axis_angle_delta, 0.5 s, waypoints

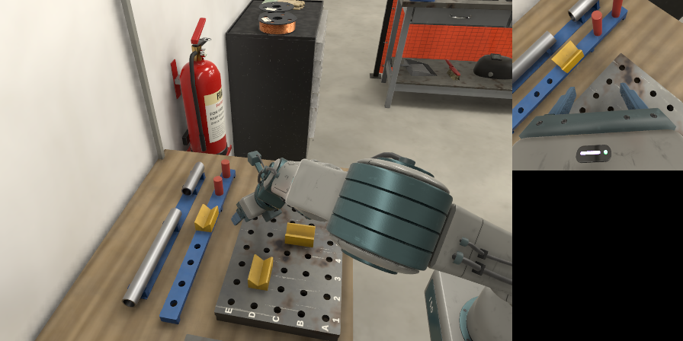R 580 -207 951, 42 -36 -83, -66 -75 0, 84. Base. Camera 407 406 1597, 19 -75 -63, -97 -23 -2

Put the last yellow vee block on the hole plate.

position: 8.3 -1.0 0.2; rotation: 0.00 -0.03 1.00 32.8
